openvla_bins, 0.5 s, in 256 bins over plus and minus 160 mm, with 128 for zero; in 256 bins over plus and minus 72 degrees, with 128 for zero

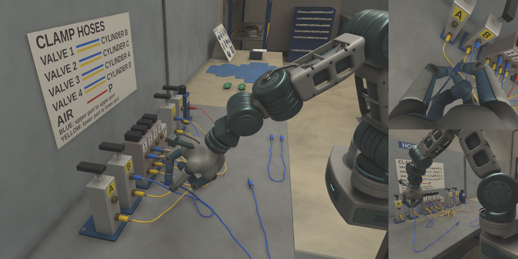R -42 137 717, -55 65 52, 45 -29 84, 3, tips 0 -13 158, 25 0 159, 0 9 157, 23 0 99. Base. Camera 606, -1 -89 -46

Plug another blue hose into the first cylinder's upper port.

70 159 120 143 108 129 0 128 128 128 128 128 128 128 128 128 128 128 128 128 128 128
